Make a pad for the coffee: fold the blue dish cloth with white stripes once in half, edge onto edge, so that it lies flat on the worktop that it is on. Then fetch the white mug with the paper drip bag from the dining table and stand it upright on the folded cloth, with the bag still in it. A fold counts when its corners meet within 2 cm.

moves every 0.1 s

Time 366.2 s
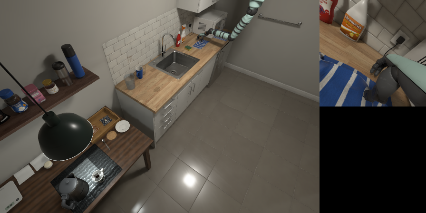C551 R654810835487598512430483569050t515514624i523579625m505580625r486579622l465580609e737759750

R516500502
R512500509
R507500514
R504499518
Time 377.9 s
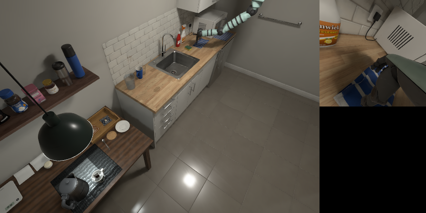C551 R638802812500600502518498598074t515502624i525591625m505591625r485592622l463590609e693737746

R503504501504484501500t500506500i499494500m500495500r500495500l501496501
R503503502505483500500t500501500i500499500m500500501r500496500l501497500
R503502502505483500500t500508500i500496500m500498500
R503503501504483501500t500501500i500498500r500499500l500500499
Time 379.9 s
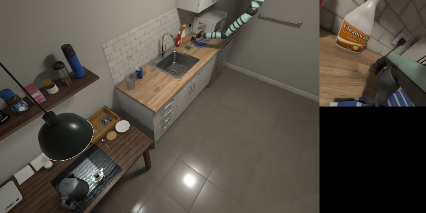C551 R627808823493598516461483591060t515509624i524585625m505584625r486585622l464585610e709749748

R503484487500494500500
R507489484500490500500
R510493481500486500500
R510494481500485500500
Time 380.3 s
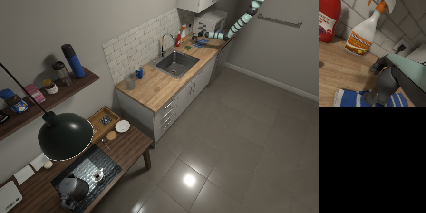C551 R629803816491598515448483584060t515509624i524585625m505584625r486585622l464585610e718754744

R509496485500488500500
R505497490500492500500
R502499495500496500500
R501500498
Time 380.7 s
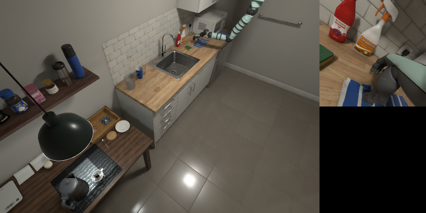C551 R632802811490599514438483576060t515509624i524585625m505584625r486585622l464585610e725758742

hold
hold
R495504493500497500500
R490509485500494500500
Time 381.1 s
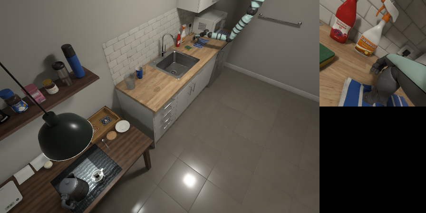C551 R632801810489598514437483576060t515509624i524585625m505584625r486585622l464585610e726758742

R487513483500493500500
R487515486500493500500
R488515493
R490513501
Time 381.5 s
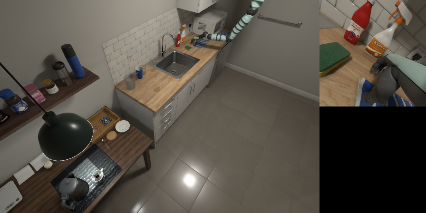C551 R627808804488599513430483569060t515509624i524585625m505584625r486585622l464585610e725757741

R488507506
R488503507
R487500507
R488500506
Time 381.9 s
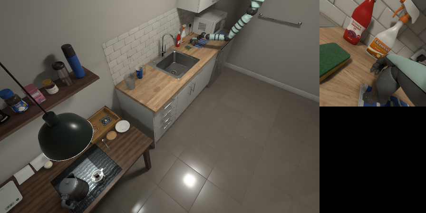C551 R620810806488599512430483569060t515509624i524585625m505584625r486585622l464585610e719755744

R489500506
R490500505
R490500505
R491499504
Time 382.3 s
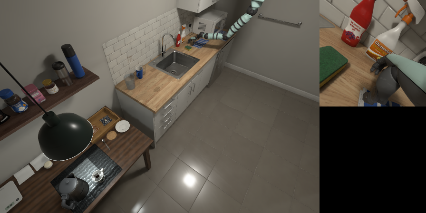C551 R616810809488598513430483569060t515509624i524585625m505584625r486585622l464585610e714752747

R495494503
R499488501
R510484498
R522483495
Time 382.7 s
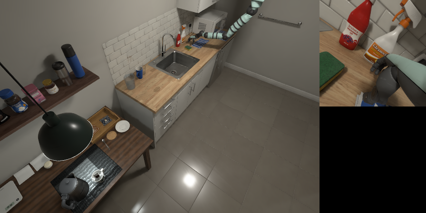C551 R616806809488598513430483569060t515509624i524585625m505584625r486585622l464585610e715752746

R531488493
R534492493
R531495494
R523496496
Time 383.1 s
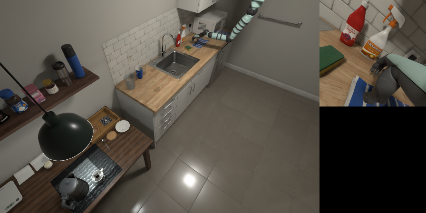C551 R630801806488598513430483569060t515509624i524585625m505584625r486585622l464585610e727758741

R511498498
R503500499
hold
hold
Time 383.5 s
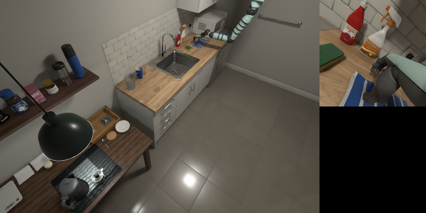C551 R633801806488598513430483569060t515509624i524585625m505584625r486585622l464585610e730759740

R506494503498503499500t500498500i500501500m500502500r500502500l500502500
R514486507497506498500t500495500i500505500m500505500r500505500l499504500
R522479510496510496500t500491500i501508500m500508500r499508500l499506499
R527475511495512495500t500489500i501510500m500510500r499510500l499507498
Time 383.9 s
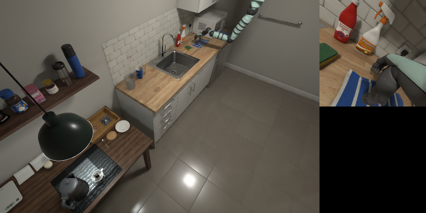C551 R639795808492599509436488576069t515505624i524589625m505589625r485589622l463589609e729759741

R522478509495510496500t500489500i501509500m500511500r499510500l498509496
R516485506496507497500t500489499i501511500m500511500r499509500l498508497
R509493503498504498500t500491499m500510500r499507500l498509496
Ri500505499m500507500r499507500
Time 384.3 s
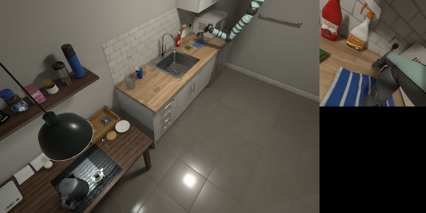C551 R647788811496600504445494583096t515491624i526603625m505603625r484601622l461599605e724757742

Ri500502499
Rr500503500
B500501500
B499505501
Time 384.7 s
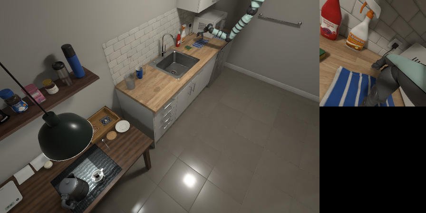C551 R647788811497600504445495583096t515488623i525601626m505606625r484606622l461601604e724757742

B498511502
B496518503
B495526504
B494534505
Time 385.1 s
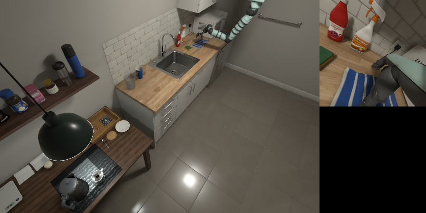C551 R643788803497600504444495583096t515488623i525601626m505606625r484606622l461601604e720757735

B492541506
B491546507
B490551508
R499499500 B489556508
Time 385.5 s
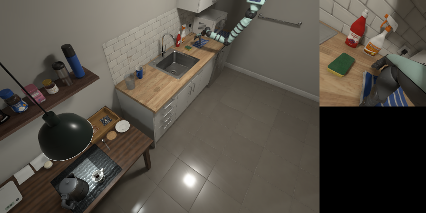C551 R633788786497600504443495582096t515488623i525601626m505606625r484606622l461601604e710757716

B488560509
B487563510
B486566510
B486567510
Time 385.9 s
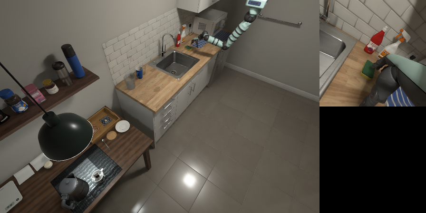C551 R617788753497600504440495580096t515488623i525601626m505606625r484606622l461601604e698757689

B487567510
B487567510
B487566510
B487564510
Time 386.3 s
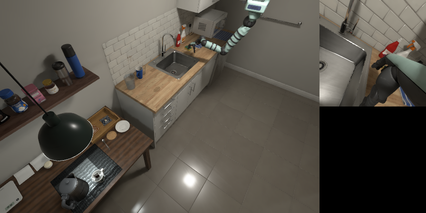C551 R602788721497600504437495578096t515488623i525601626m505606625r484606622l461601604e685757660

B488561509
B488557509
B489552508
B491547507
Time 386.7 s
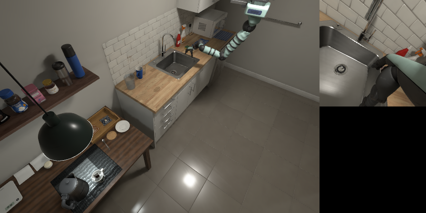C551 R590788693497600504435495576096t515488623i525601626m505606625r484606622l461601604e675757634

B492542506
B493535506
B494528505
B496521503
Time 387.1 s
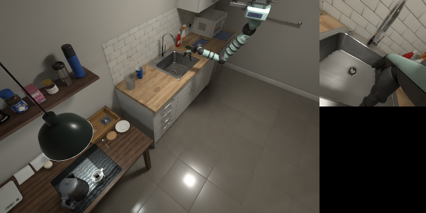C551 R583788675496600504434495575096t515488623i525601626m505606625r484606622l461601604e669757618

B498514502
hold
B501503501
R501500501 B503508502
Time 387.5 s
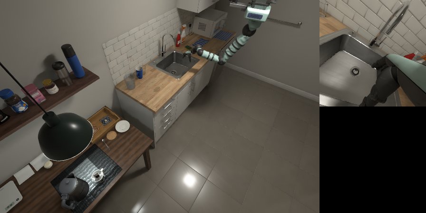C551 R581788672496600504434495575096t515488623i525601626m505606625r484606622l461601604e667757614

B506515505
B509522508
B512528510
B515534512
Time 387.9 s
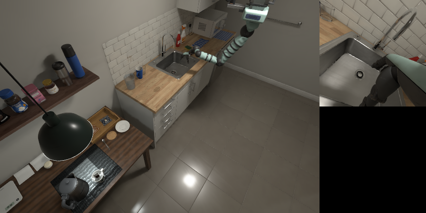C551 R572788663496600504432495573096t515488623i525601626m505606625r484606622l461601604e659757608

B517539514
B519544516
B520549517
B522553518
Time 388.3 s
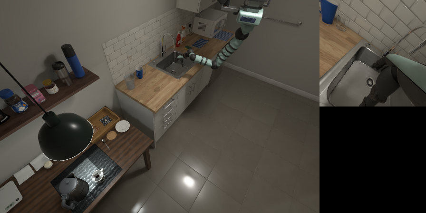C551 R555788647496600504429495570096t515488623i525601626m505606625r484606622l461601604e642757593

B524556520
B525559521
B526562522
B526564523
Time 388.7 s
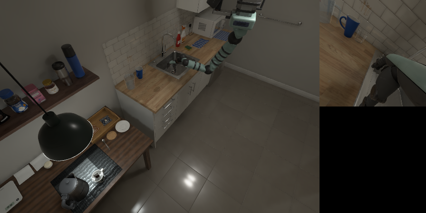C551 R528788617496600504424495565096t515488623i525601626m505606625r484606622l461601604e620757572

B526564523
B527564523
B527564523
B526563522
